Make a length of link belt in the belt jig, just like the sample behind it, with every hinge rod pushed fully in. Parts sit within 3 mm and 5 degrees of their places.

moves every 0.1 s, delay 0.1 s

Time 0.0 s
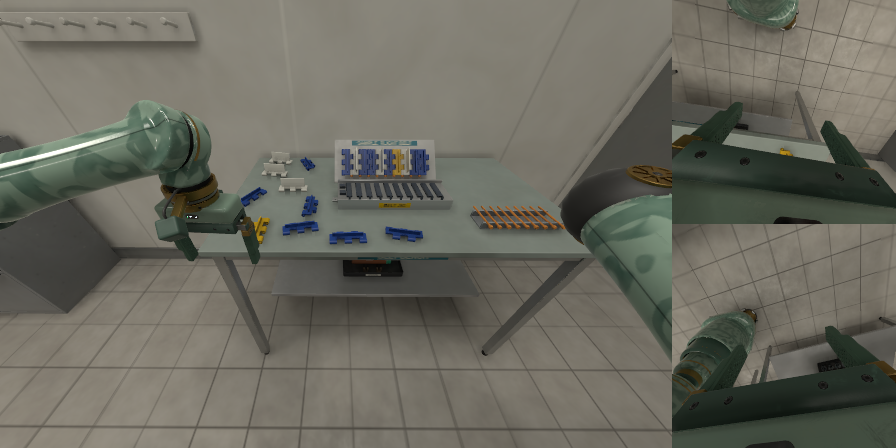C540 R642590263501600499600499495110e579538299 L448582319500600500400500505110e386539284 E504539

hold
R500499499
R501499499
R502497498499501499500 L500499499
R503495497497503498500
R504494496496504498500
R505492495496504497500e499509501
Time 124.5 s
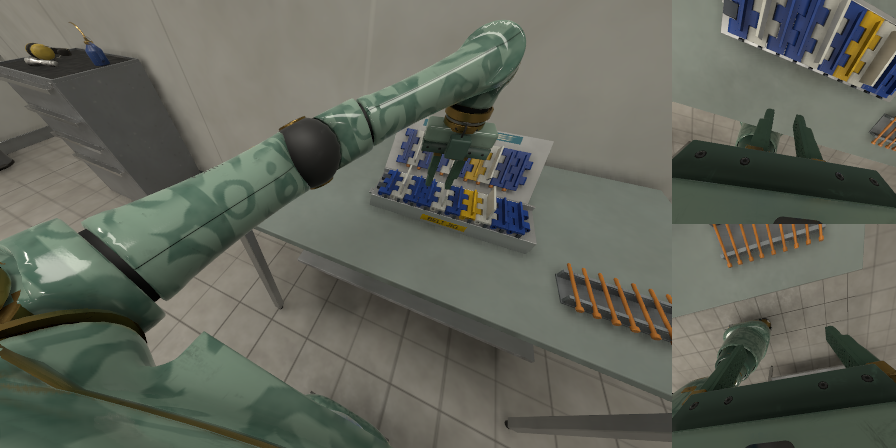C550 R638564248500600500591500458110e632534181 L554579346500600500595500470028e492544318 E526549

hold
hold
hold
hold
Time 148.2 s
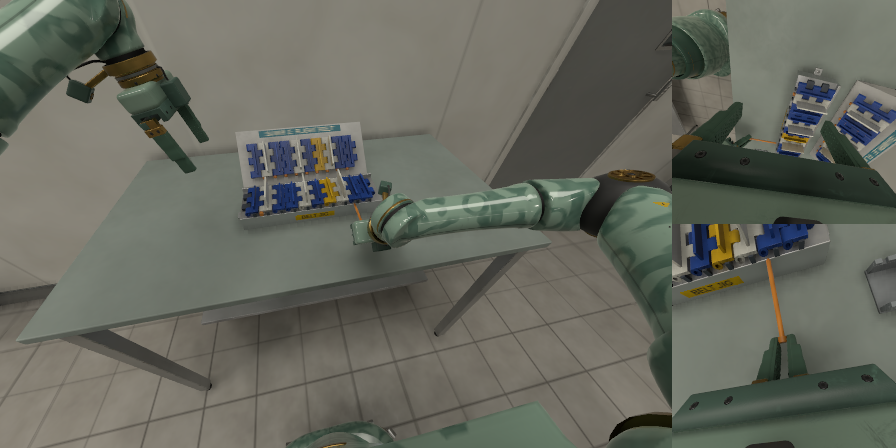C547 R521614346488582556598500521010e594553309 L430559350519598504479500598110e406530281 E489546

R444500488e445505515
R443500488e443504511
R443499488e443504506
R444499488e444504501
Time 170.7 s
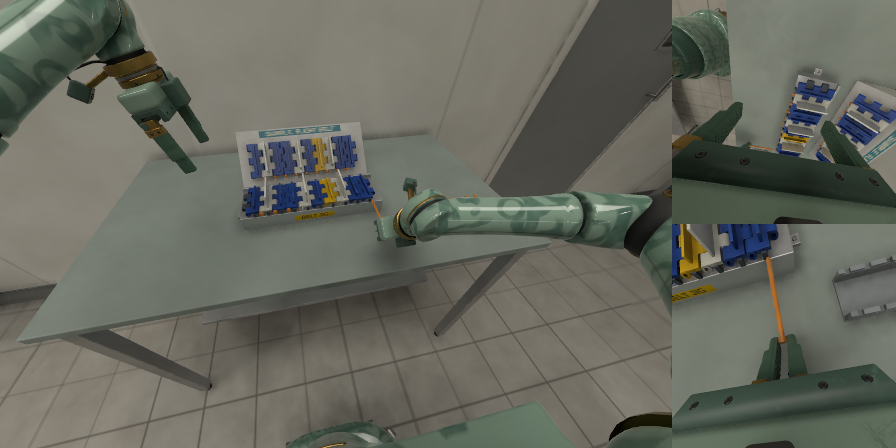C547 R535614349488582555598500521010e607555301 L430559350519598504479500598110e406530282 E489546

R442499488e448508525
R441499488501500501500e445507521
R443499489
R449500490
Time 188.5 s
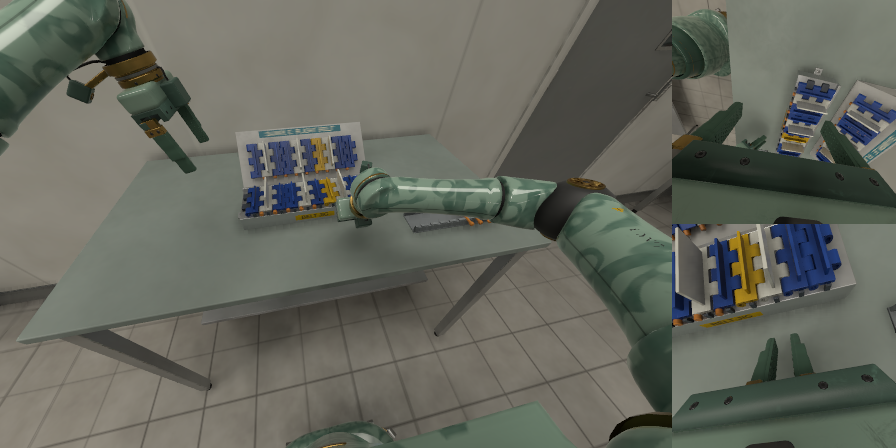C547 R515611361487582556598500522019e591558310 L430559350519598504479500598110e406530282 E489546

R557498500
R557498499500501500500
R555498499e536488471
R556498500
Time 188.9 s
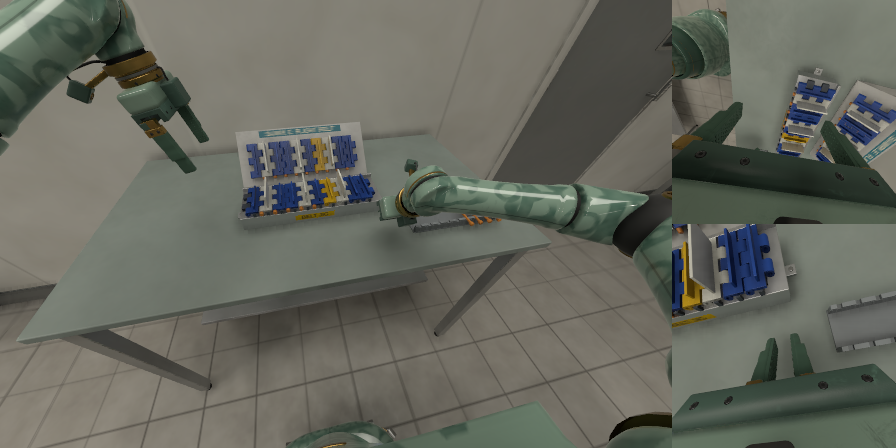C547 R540610361487582556598500521019e611555298 L430559350519598504479500598110e406530282 E489546

R556498500
R557498499500500499500
R556498499
R556498500
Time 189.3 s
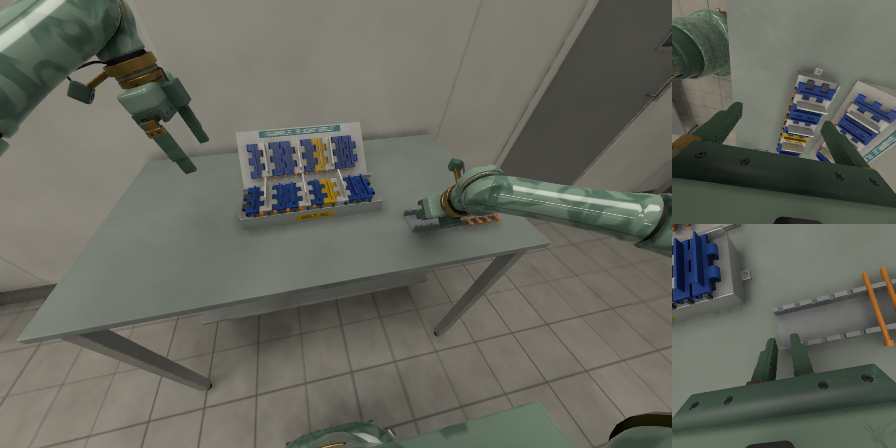C547 R564610361488582556598500521019e625550284 L430559351519598504479500598110e406530282 E489546

R555498500500501500500
R555498500
R551500499
R536506499500500499500
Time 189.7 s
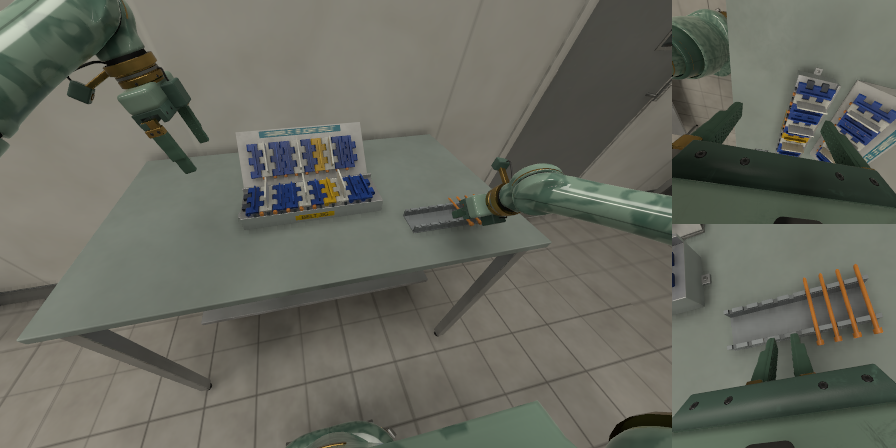C547 R589609362488582556598500520019e632546272 L430559351519598504479500598110e406530282 E489546

R521511500
R509509500
hold
hold
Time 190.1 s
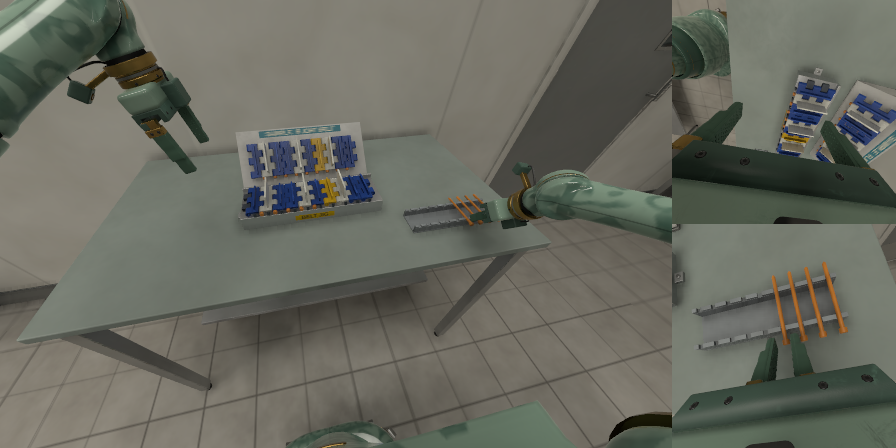C547 R600612362489582556598500521019e634546268 L430559351519598504479500598110e406530282 E489546

hold
R499505500
R499512500
R499514499499500501500
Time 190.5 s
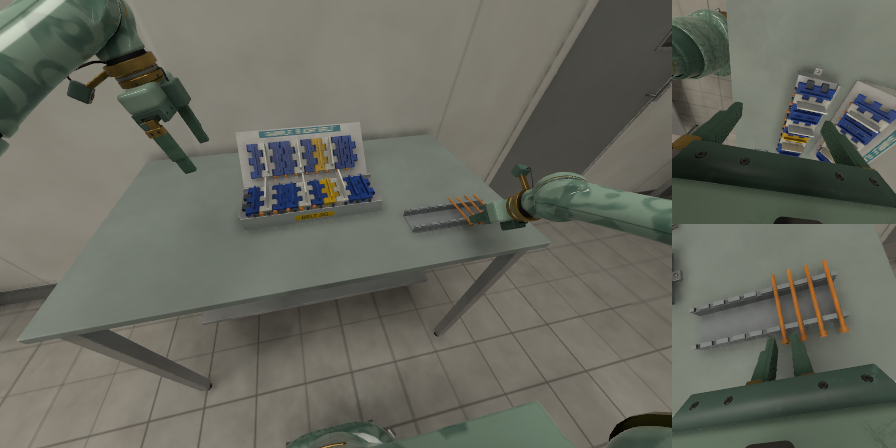C547 R600614362489582556598499520019e634546268 L430559351519598504479500598110e406530282 E489546

R499513499
R500512499500500500500
R500511499
R500506500
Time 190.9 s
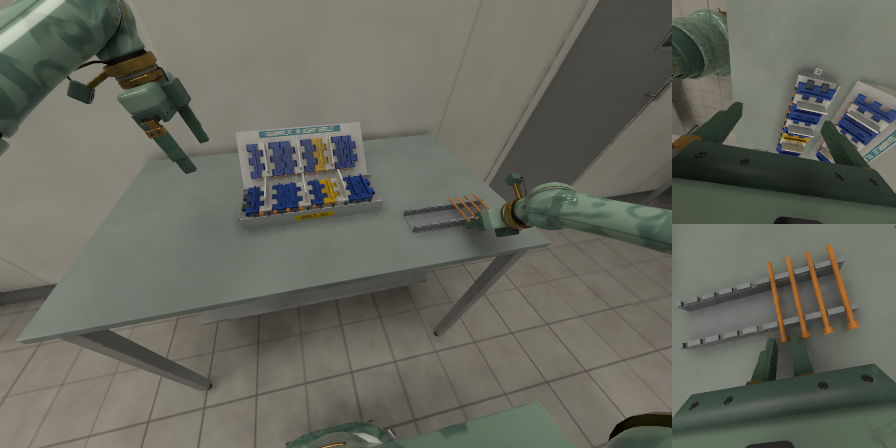C547 R599620362488583555598500520019e633548270 L430559351519598504479500598110e406530282 E489546

R500502500
hold
hold
R500499499500500500481
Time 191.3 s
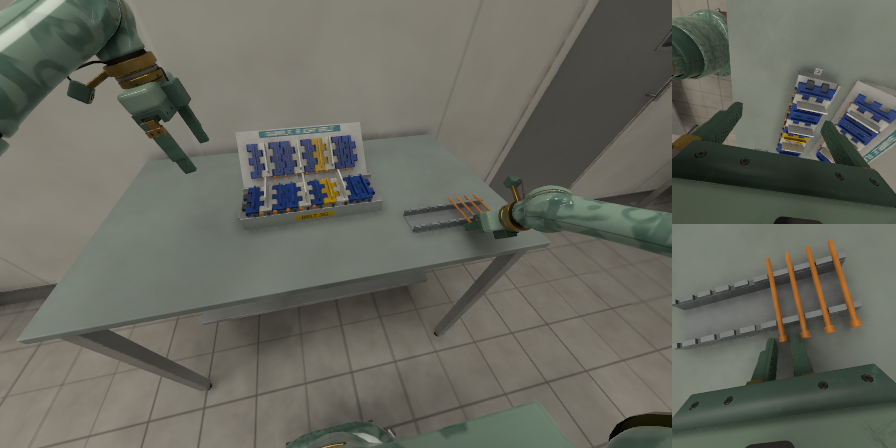C547 R599621362488583555598500520019e633548271 L430559351519598504479500598110e406530282 E489546

hold
hold
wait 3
R500489500
R497480499
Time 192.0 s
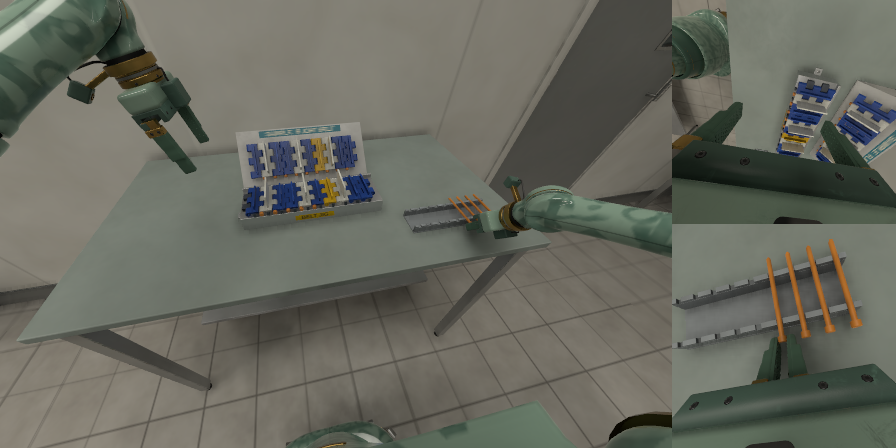C547 R599621362488583555598500521010e633548270 L430559351519598504479500598110e406530282 E489546

R482482496
R465487493
R452494491
R445498490e491506519
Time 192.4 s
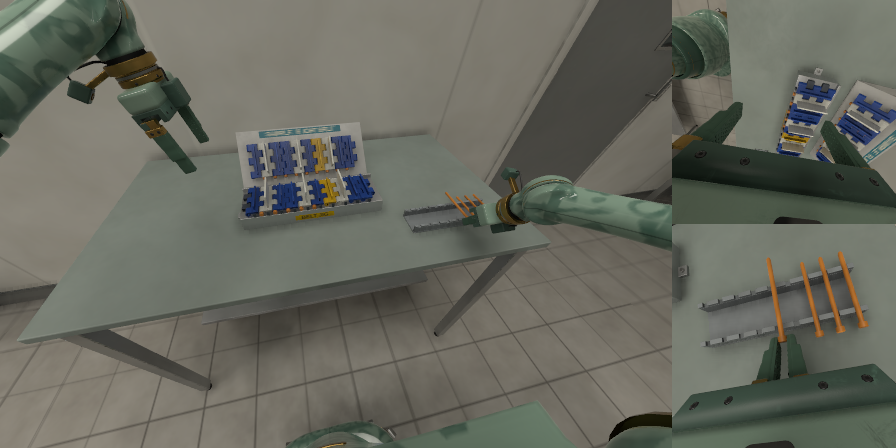C547 R592614360489583555598500520010e633547271 L430559351519598504479500598110e406530282 E489546

R442500489e487507525
R442500489e485508527
R442500488500499501500
R443500489
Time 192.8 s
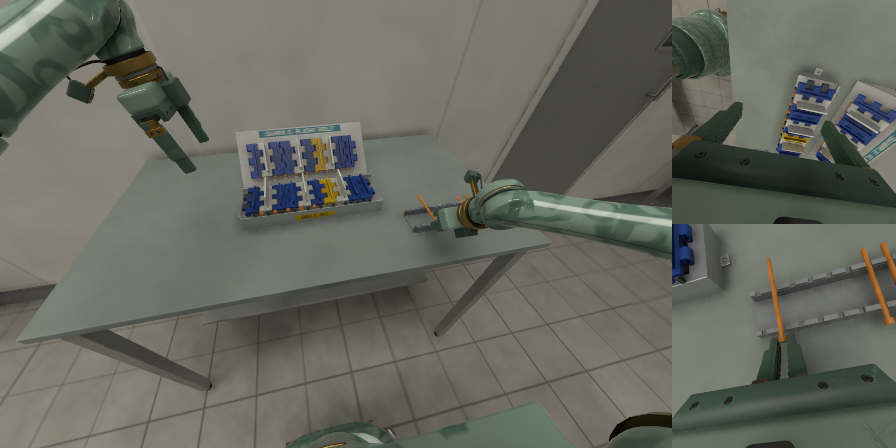C547 R567614355489582556598500520010e627550281 L430559350519598504479500598110e406530282 E489546

R443500489
R443501488
R443500488
R443500489e458510533
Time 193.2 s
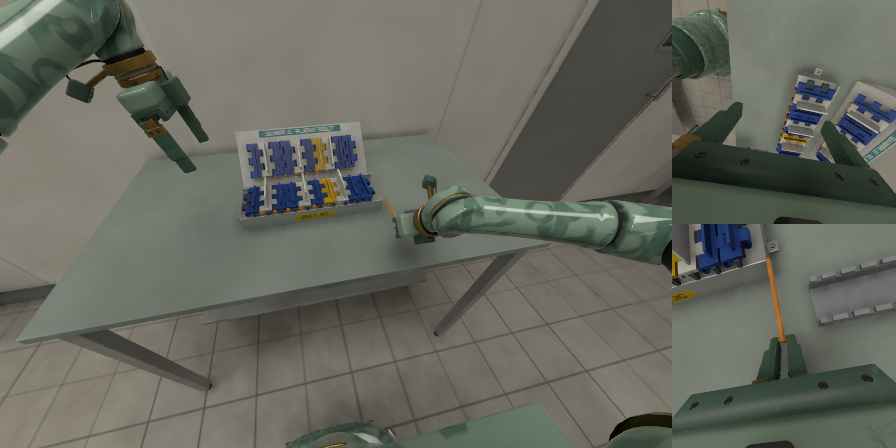C547 R542614350488582556598500521010e615556294 L430559350519598504479500598110e406530282 E489546

R443500489e455509530
R444500489e452509526
R450500489e455508521
R459499491e461506515
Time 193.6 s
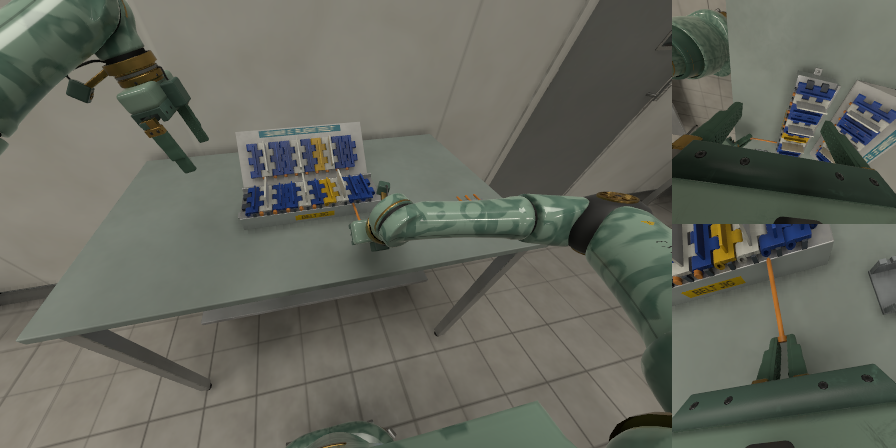C547 R517614346488582556598500521010e595561307 L430559350519598504479500598110e406530282 E489546

R468499493e470504510
R477499495e478502506
R488500497
hold
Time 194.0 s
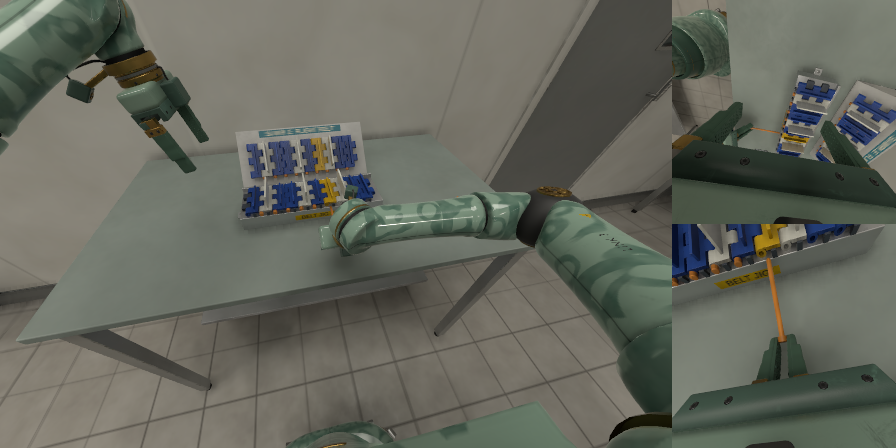C547 R502614342488582556598500521010e581563312 L430559350519598504479500598110e406530282 E489546

R500499499
R500499499
R500499500
R499500503
